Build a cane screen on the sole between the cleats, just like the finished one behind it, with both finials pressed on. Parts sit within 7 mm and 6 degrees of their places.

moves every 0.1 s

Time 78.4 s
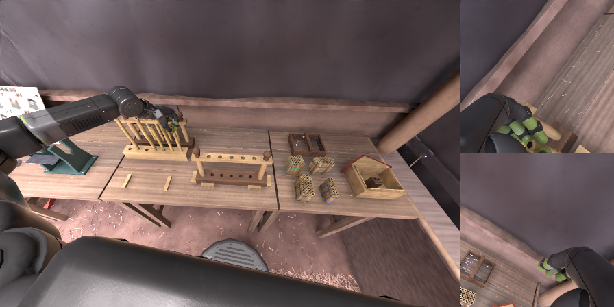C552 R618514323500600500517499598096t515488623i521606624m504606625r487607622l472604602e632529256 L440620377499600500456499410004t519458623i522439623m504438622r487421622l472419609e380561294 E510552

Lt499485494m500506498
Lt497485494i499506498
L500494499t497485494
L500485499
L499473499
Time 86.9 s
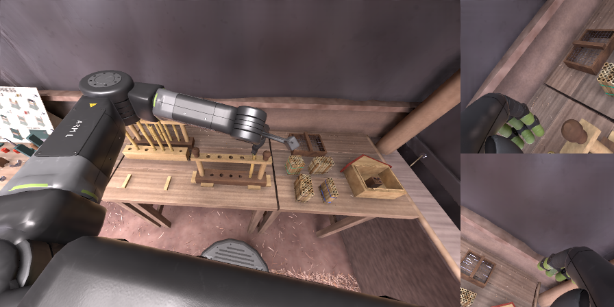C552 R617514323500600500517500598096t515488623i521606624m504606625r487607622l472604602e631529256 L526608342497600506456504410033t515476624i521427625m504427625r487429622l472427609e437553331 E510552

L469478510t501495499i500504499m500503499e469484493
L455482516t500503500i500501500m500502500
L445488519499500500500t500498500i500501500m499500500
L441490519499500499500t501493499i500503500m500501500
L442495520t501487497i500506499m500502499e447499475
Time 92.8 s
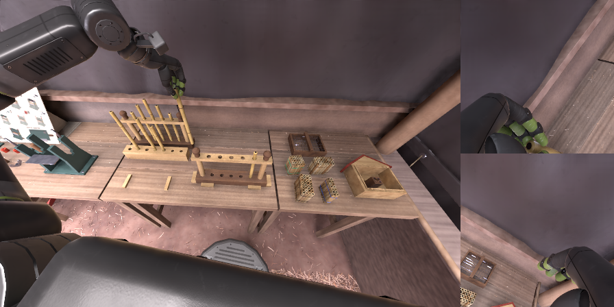C552 R618515323500600500517499598096t515488623i521606624m504606625r487607622l472604602e631529256 L464570364499600501457500410004t515460624i522442623m504440622r487429622l472427609e385542301 E510552

L552486476e526482523
L553487475e529481523
L552489476
L551490476
L551490476
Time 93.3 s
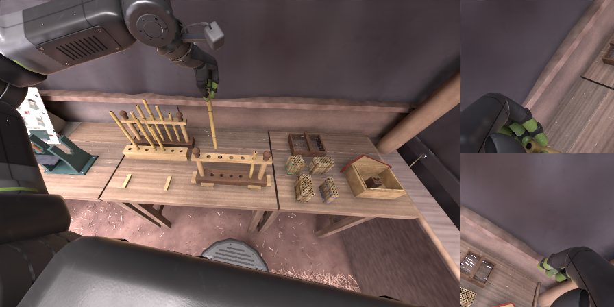C552 R618515323500600500517499598096t515488623i521606624m504606625r487607622l472604602e631529256 L487565353498600500456500410004t515460624i522442623m504440622r487429622l472427609e400533312 E510552

L551490478
L550491479e544480517
L547493479e543480513
L539496482
L528500487
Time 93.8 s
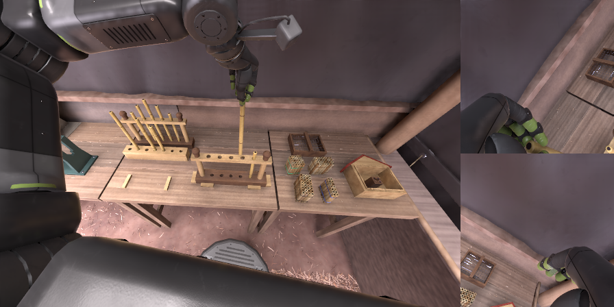C552 R618515323500600500517499598096t515488623i521606624m504606625r487607622l472604602e631529256 L512562343498600500456500410004t515460624i522442623m504440622r487429622l472427609e421524320 E510552

L515502492
L505501496
hold
hold
hold
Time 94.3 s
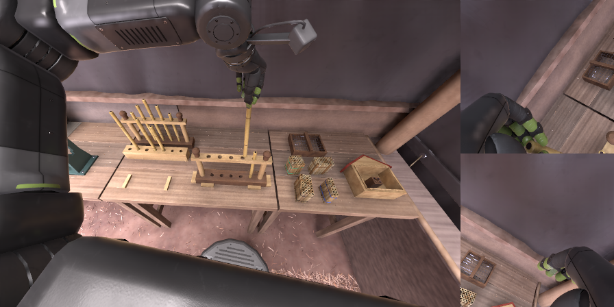C552 R617515323500600500517499598096t515488623i521606624m504606625r487607622l472604602e631529256 L516562341499600500456500410004t515460624i522442623m504440622r487429622l472427609e425523321 E510552

hold
hold
L498500499
hold
hold
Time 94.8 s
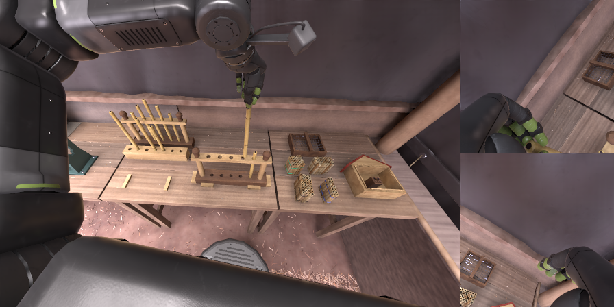C552 R618515323500600500517499598096t515488623i521606624m504606625r487607622l472604602e631529256 L516563341499600500456500410004t515460624i522442623m504440622r487429622l472427609e425523321 E510552

L498499499
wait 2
L495501500
L491503502
L492506502
L496508501
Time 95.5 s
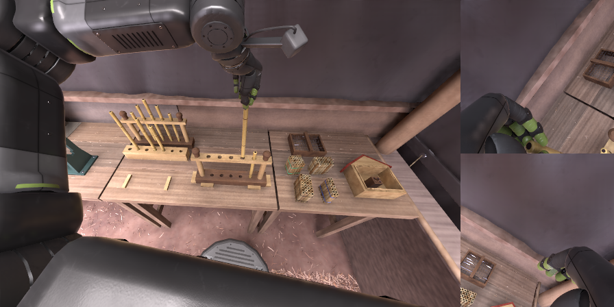C552 R618515323500600500517499598096t515488623i521606624m504606625r487607622l472604602e631529256 L514564342499600500456500410004t515460624i522442623m504440622r487429622l472427609e423524321 E510552

L499510500
L500513499
L502523499500500501500
L503534498e506511506
L502544498501500502500
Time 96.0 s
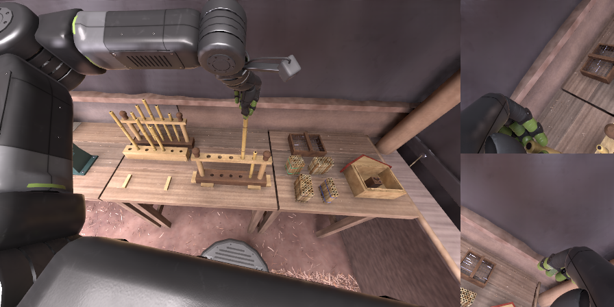C552 R618515323500600500517499598096t515488623i521606624m504606625r487607622l472604602e631529256 L515575342497600500456499410004t515460624i522442623m504440622r487429622l472427609e424529323 E510552

L501547498
L499549497
L498546497
L498538498e502520505
L498529500e503513503
